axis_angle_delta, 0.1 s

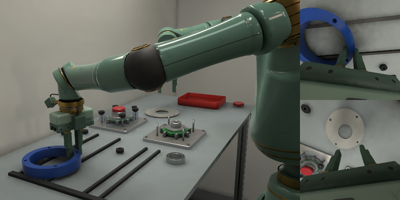R 529 -176 932, 0 0 -100, -77 -64 0, 52. L 570 359 848, 0 0 -100, -32 -95 0, 18. Base. Camera 5 981 1195, 45 -86 -24, -89 -46 0

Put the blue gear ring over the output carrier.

right position: 0.0 0.0 0.0
left position: 0.0 0.0 0.4; rotation: 0.64 -0.77 -0.01 0.1; gripper: 0.0
base: 0.0 0.0 0.0
